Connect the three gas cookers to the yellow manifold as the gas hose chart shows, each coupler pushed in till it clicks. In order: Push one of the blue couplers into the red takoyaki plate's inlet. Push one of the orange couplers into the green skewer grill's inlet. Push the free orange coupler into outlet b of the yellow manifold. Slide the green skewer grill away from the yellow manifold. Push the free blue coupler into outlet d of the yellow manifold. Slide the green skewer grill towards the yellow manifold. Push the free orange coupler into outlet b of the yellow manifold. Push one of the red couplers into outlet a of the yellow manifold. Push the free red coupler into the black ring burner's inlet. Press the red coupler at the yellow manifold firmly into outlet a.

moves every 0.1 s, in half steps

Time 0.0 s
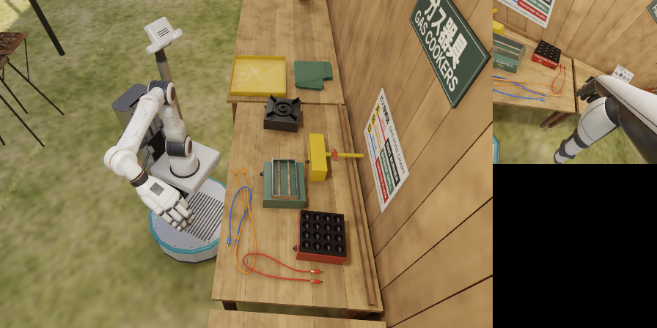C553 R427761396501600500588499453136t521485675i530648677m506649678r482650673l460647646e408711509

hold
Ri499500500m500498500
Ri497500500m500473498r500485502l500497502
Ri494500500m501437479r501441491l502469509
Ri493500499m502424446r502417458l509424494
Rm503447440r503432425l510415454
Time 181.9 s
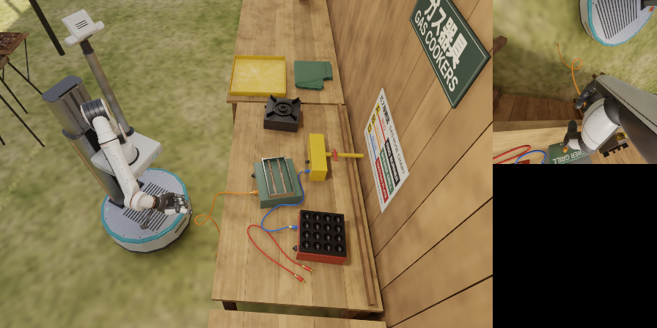C553 R427839434596527494480582553019t524538654i524595657m509562606r486557594l470556585e338722493

R484528471517524501500
R486524472514522502500
R490520478513518501500
R492514483511514500500
R494506493
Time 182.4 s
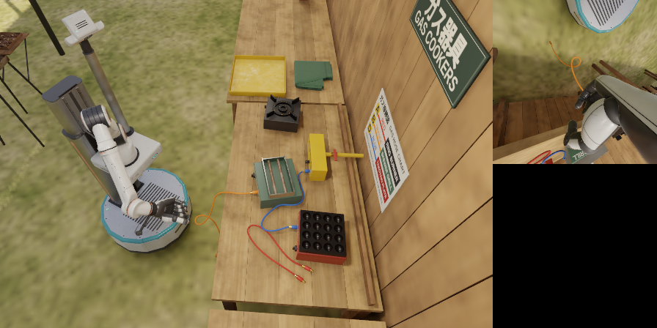C553 R425845427594530482489575566019t524538654i524595657m509562606r486557594l470556585e339725486

R498500499500502500500
hold
hold
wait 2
R499496502
hold
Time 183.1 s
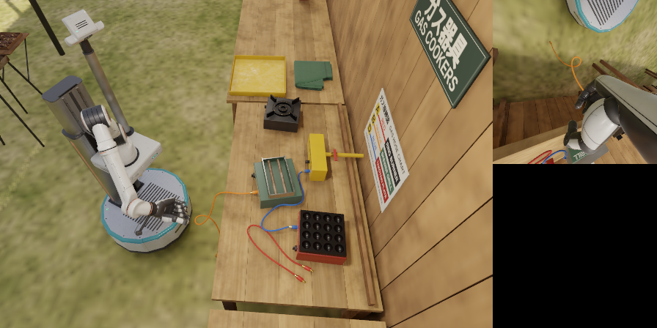C553 R425844427594530481489575565019t524538654i524595657m509562606r486557594l470556585e339725486

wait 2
R499500502
R499504502
R499510502e500514500
R500518500e499522502
R500524500e499528502
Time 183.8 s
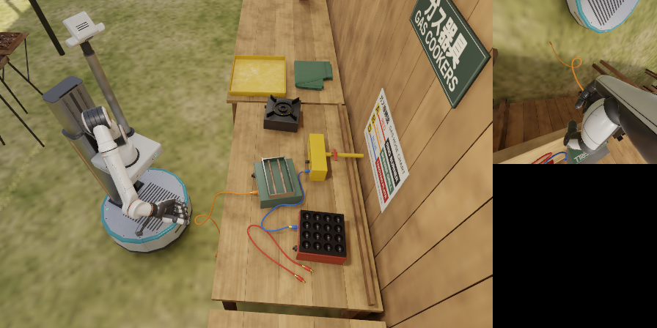C553 R425847427594530482489575565019t524538654i524595657m509562606r486557594l470556585e339728486

R499528502e499530502
R499534502e500536500
R499540502e501540498
R497548501e502544496
R497550501e502546494
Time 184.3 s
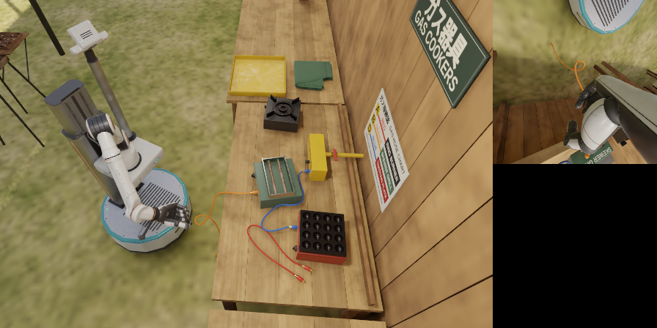C553 R425858427594530482489575565019t524538654i524595657m509562606r486557594l470556585e339738486

R500540500e501542498
R499540502e500542500
R499538502e499540502
R499538502e500540500
R499538502e500540500
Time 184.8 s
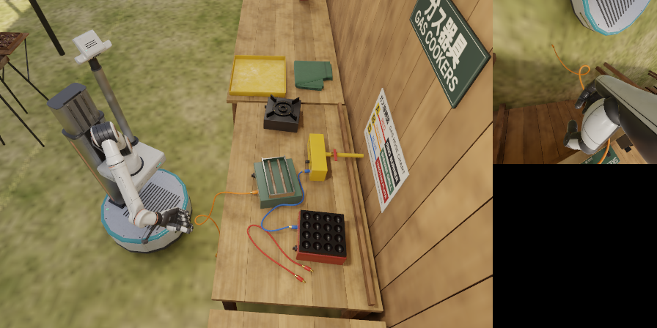C553 R425870427594530481489575565019t524538654i524595657m509562606r486557594l470556585e339750486

R499540502e500542500
R500540500e500542500
R498540499e500542500
R497538501e500540500
R499536502e499538502
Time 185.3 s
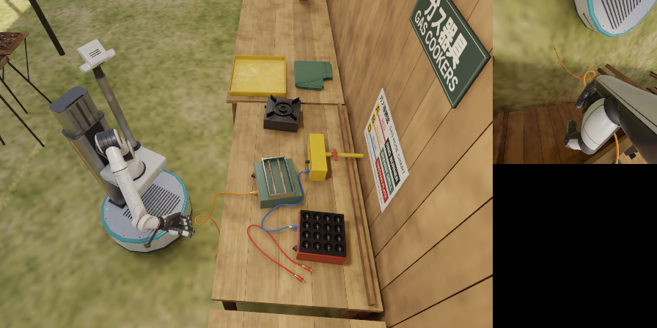C553 R425882427594530482489575565019t524538654i524595657m509562606r486557594l470556585e339761486

R499540502e500542500
R499540502e500542500
R499542502e501542498
R500536500e499538502
R500538500e500540500
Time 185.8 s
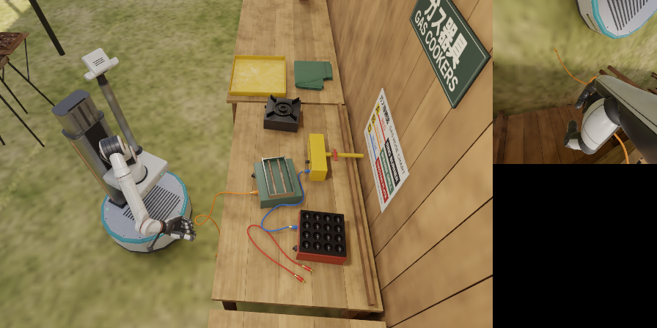C553 R425893427594530481489575565019t524538654i524595657m509562606r486557594l470556585e339773486

R499538502e500540500
R499538502e500538500
R497538501e500540500
R497536501e499540502
R499540502e500542500
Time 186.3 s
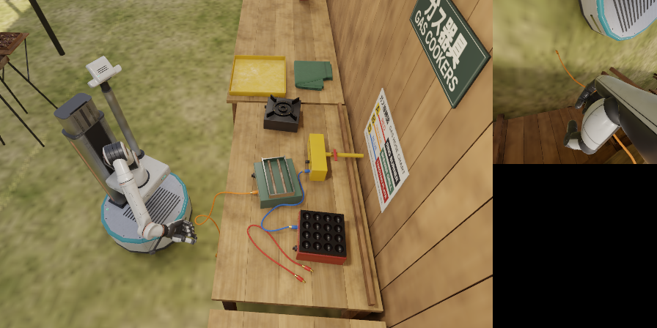C553 R425904427594530482489575565019t524538654i524595657m509562606r486557594l470556585e339784486

R500538500e500540500
R500536500e500540500
R500538500e500540500
R499542502e501542498
R499538502e500540500
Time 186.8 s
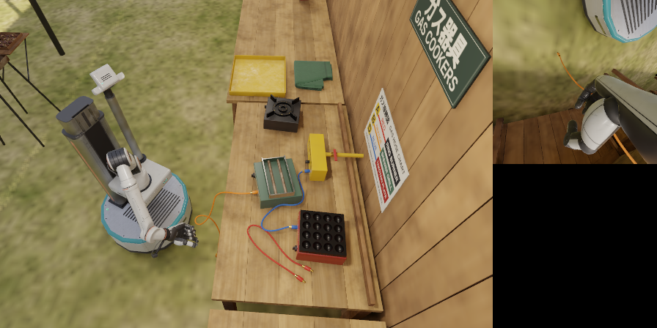C553 R425915427594530482489575565019t524538654i524595657m509562606r486557594l470556585e339795485

R500536500e499538502
R500538500e500540500
R499538502e500540500
R499538502e500538500
R497538501e500540500
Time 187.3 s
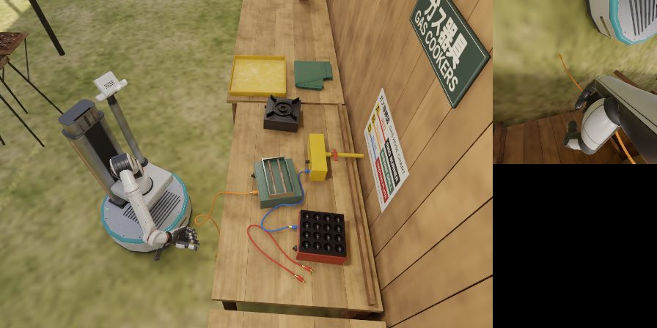C553 R425926427594530481489575565019t524538654i524595657m509562606r486557594l470556585e339806486

R500538500e500540500
R500538500e500540500
R499538502e500540500
R497536501e499540502
R500534500e498538504
